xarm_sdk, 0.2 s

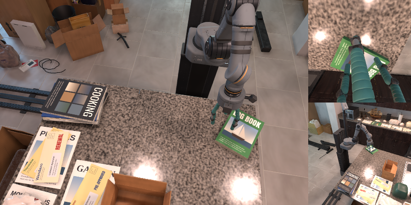R 481 113 1016, 10 9 -99, -67 -73 -13, 85. Base. Camera 1024 -113 1933, -53 -9 -84, -18 98 0
arm.set_servo_cartesian([481.3, 112.6, 1015.6, -172.3, -0.9, -42.3])
arm.set_gripper_position(563)
base.move(0.0, 0.0, 0.0)

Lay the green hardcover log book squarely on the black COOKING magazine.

arm.set_servo_cartesian([484.1, 165.2, 1006.5, -175.7, -1.2, -40.7])
base.move(0.0, 0.1, 0.0)
